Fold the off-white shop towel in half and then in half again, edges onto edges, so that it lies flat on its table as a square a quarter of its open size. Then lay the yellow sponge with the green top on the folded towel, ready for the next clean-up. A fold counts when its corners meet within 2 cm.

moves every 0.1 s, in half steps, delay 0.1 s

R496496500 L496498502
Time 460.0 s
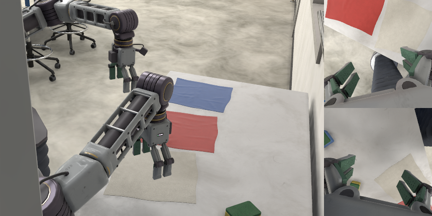C527 R500663489501600500453500588112e446639411 L471651592500600500548500412112e394604657

hold
R497498499
R500500500500502500500
R500502500502504499500
R502502499503504501500
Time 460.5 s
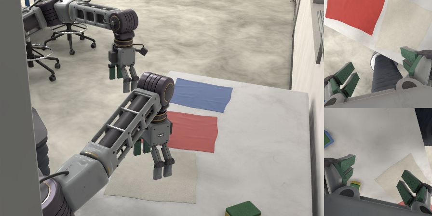C527 R501664489500600500453500588112e446638410 L471651592500600500548500412112e394604657

R504504500503506501500e504502503
R507506501503506501500e503500501 L497496499
R507508501503508501500e504504503
R507512501503508501500e504502505
R510512502503510501500e504504503
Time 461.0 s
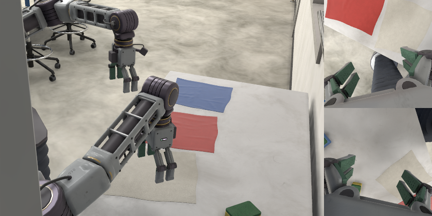C527 R503666489499600503459497591112e447641411 L472651591500600500548500412112e394604657

R511514504504510503500e507508506
R513514505504510503500e511508508
R514516507504512503500e511508508
R515518508504512503500e511514510
R514518511505512502500
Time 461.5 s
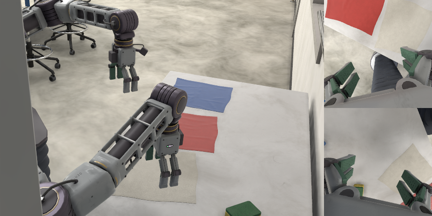C527 R508671491497600506468493594112e448643413 L472651591500600500548500412112e394604657

R515520513504512503500
R515520513503512501500e514524516
R517520517503512501500e517516518 L496498502
R517522518503512501500e517514518
R516522521501510502500e522518523
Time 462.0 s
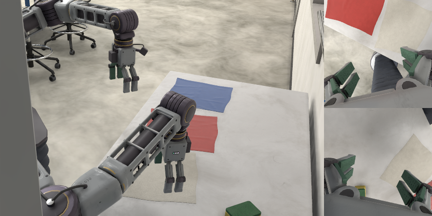C527 R513677495495599510479490597112e451647416 L472651591500600500548500412112e394604657

R517522523501510502500e522518523
R518520525501510502500e523516525
R518520525501510502500e523514525
R517518527500510500500e523512525
R515518528500510500500e523510527
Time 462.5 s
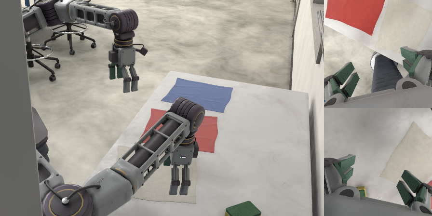C527 R519683500493599510488489599112e457650421 L472651592500600500548500412112e394604657

R515516528497510499500e524508528
R516514525497508499500e523504527
R516514525497508499500e523502527
R516510525496508497500e524500528
R514508525496508497500e522502527
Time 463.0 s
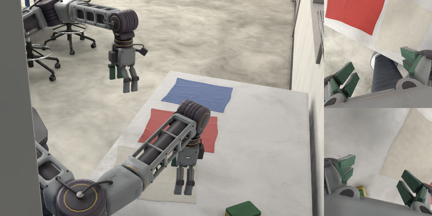C527 R524688507494599509496491600112e462651427 L472651592500600500548500412112e394604657

R513508523496506497500e521500526
R514508520496506497500e521496526
R514506520496506495500e521494526
R513502518496506495500e517494523
R509502515496504497500e517496523
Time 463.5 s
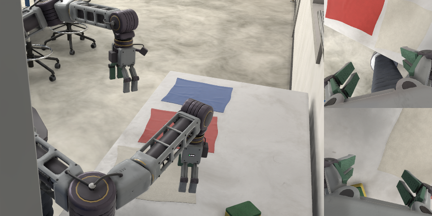C527 R528691513496600505502495600112e467650432 L472651592500600500548500412112e394604657

R509502514496504497500e514498520
R510502511496504497500e513498518
R509498509496504497500e512494516
R506498508496502497500e512494516
R504496509496502497500e509498514
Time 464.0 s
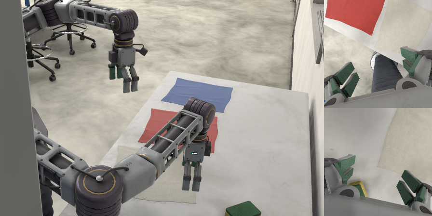C527 R531692516498600501505499600112e470649436 L472651592500600500548500412112e394604657

R501498506e508498512
R500496504499502498500
hold
R498496501
hold
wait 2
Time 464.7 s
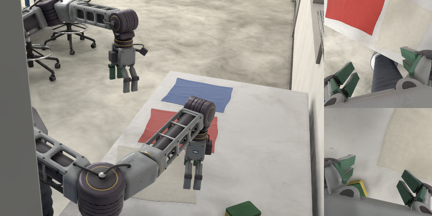C527 R533692517500600500507500600112e471648438 L472651592500600500548500412112e394604657

hold
hold
R494494501
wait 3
R498496501499500498496 L495510480500504500496
R498496501499500498489 L495524456500510500489
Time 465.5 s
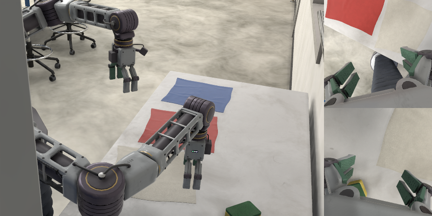C527 R532692517500600500507500600112e471647438 L472651592500600500548500412112e394604657

L494538430500516500500
R497496499500500500488 L494546417499520498490
L493554406500522500500
R496496500500500500490 L492556402500524500490
R496496502 L491556400499524498500
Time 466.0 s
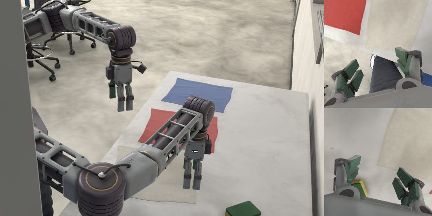C527 R532692517500600500507500600093e471647438 L471661573500600500535500406093e403608649

R496496502500500500490 L493558400499524498490e545520437
L493558400499524498500
R496496502500500500490 L493558400499524498490
L493556400499524498500
R498496501500500500493 L493554404500524500492
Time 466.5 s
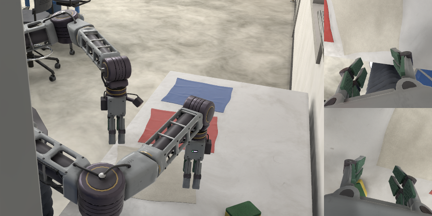C527 R532692517500600500506500600070e471648438 L469677547500600500513500401071e415614632

L493550410499522498500
R496496500499500498496 L493542424497518499497
L495530443497514499500
R496496502 L495520460499508498500
L496508482499504498500
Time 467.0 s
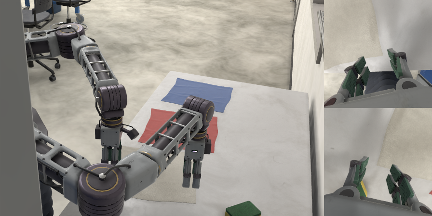C527 R532692517500600500506500600060e471648438 L468690525500600500495500400061e422621614

hold
L499498503
hold
hold
hold
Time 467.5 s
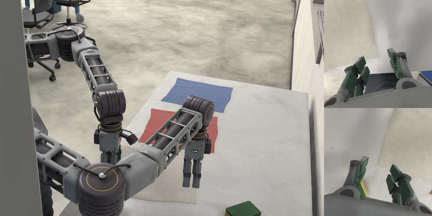C527 R532692517500600499507500600060e471648438 L468692522500600500494500400061e422622612

L496494502
L495494503
L495494503
hold
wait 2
R498516501500500500489 L496518500500500500488
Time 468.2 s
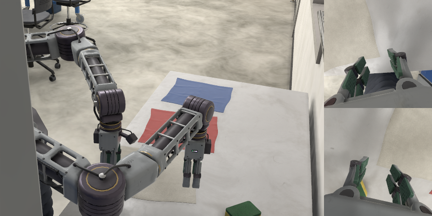C527 R532692517500600499506500600060e471648438 L468691523500600500494500400061e422621612

R498538501501500502476 L494542501500500500476
R499552503 L494556501
R499552503502500499479 L495554503500502500485
R497546504 L495548503
R496538502 L494540501
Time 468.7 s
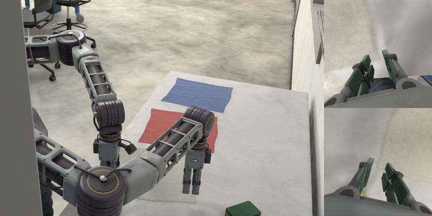C527 R533702518500600500506500600031e471650438 L467702523500600500493500400031e423626612

R496532502 L494534501
R496532500 L496532502
R498528501 L498530501
R498522501 L498524501
R496512502 L496512500
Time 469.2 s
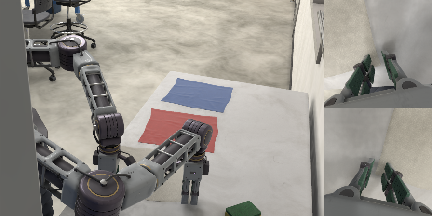C527 R533712518500600500506500600031e470653438 L467712523500600500493500400031e423631611

L496502502
hold
R497496499
hold
hold
R498496501
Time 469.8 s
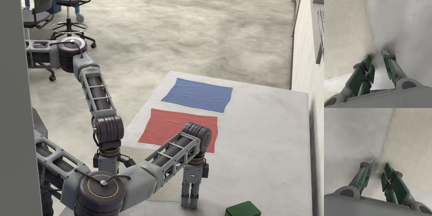C527 R533714518500600500506500600031e470654438 L467714523500600500493500400031e423632611

hold
R498496501
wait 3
R498500501
R498502501 L496500500
R498504501 L496502502
R497506499
L498502501
hold
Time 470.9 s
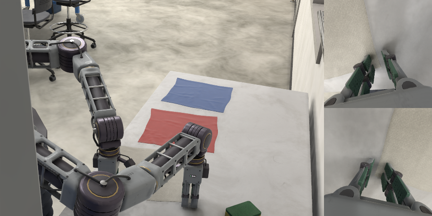C527 R533714518500600501506499600031e470654438 L467714523500600500493500400031e423632611

hold
R496504502
R497504504 L497502504
R498504505498500501493 L498502505500500500493
R498504505 L499502507
R496504506498500501488 L497502508500500500488
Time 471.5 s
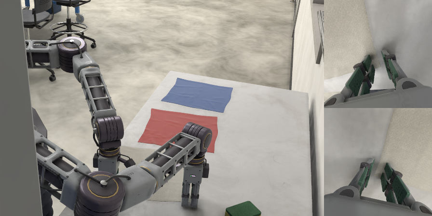C527 R533714518500600501506499600030e470654439 L467714523500600500493500400030e423632611

R497504504 L496502506
R497504504498500501493 L498502505498500501492
R497504504 L498502505
R495502504498500501495 L496502506499500498496
R495504504 L496502506
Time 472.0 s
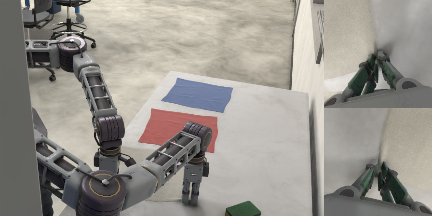C527 R533714520500600501506499600012e471654440 L467714525500600500493500400011e423632612

R498504505 L499502507500500500495
R496504506500500500495 L499502507
hold
L498502505
hold
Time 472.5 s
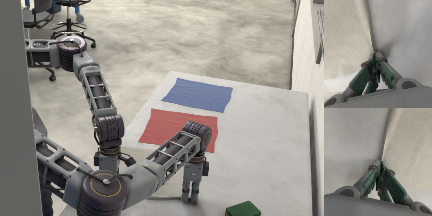C527 R533714521500600500506500600002e471655441 L467714526500600500493500400003e423632613

L497502504
hold
R496496506 L497494508
R499480516 L497478517
R499460527498502501500 L499460527
R499444536 L499446536
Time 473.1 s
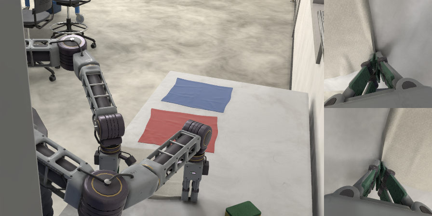C527 R533714522500600500506500600002e472655442 L467714527500600500493500400003e422631615

R498438543 L498440543498498501500
R499440549 L499440549
R501442559498500501500 L500444557498500501500
R504444569 L502446570
R503450582497500499500 L503452582498500501500
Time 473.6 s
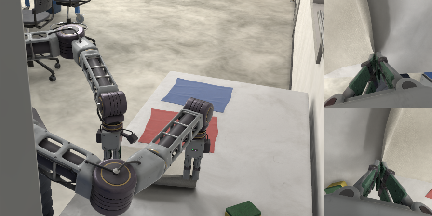C527 R534699534499600499507501600002e477653452 L468699539500600499493499400003e419624626

R502464590 L502464590
R501478597497500499500 L502478594498500501500
R502494594 L502492594498500501500
R502506594 L502508594498500501500
R501518588499500498500 L501520588
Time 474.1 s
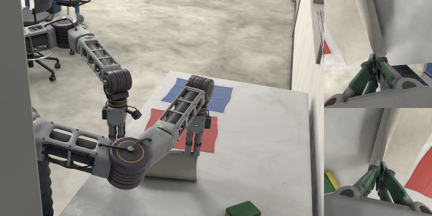C527 R535692557498600497507503600002e483651474 L470691562500600497493497400003e409621644

R501528583 L501530583
R501538577499500498500 L501538577498500501500e471518538
R501540568499500498500 L499540569
R499536554 L499536555
R498534543 L499536545
